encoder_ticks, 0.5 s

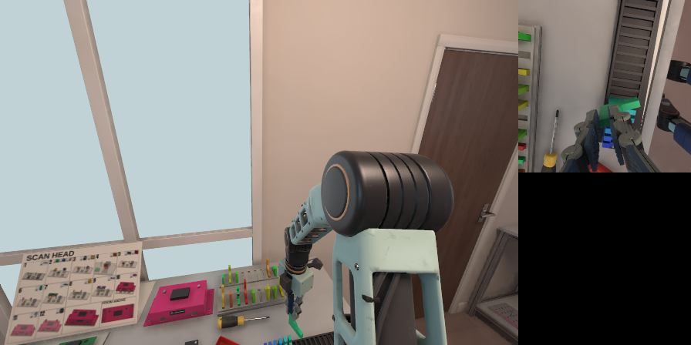R joints 19 17 9 123 -4 40 60, 409 -74 156, 0 0 -100, -92 -40 0, 13. Torso joints 454. Base. Camera 12 117 758, 94 -18 -28, -19 -98 0
2265,2241,2152,3453,1999,2502,2726,13,454,0,0,2048

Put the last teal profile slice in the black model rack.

2235,2247,2095,3493,2024,2453,2925,8,454,0,0,2048
